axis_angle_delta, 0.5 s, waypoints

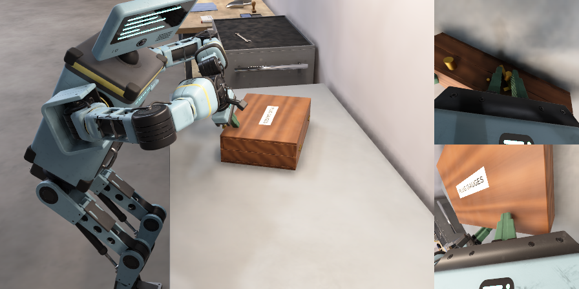R 492 -15 113, 28 52 -81, -6 -83 -55, 0. L 450 140 53, 41 -31 -86, 9 95 -30, 20. Base. Camera 724 -1434 794, -18 87 -47, 98 19 -4

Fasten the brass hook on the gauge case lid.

right position: 0.0 0.1 -2.1; rotation: -0.79 0.61 0.06 1.8
left position: 0.0 -0.8 0.4; rotation: 0.96 -0.25 -0.12 2.9; gripper: 1.8
base: 0.0 0.0 0.0
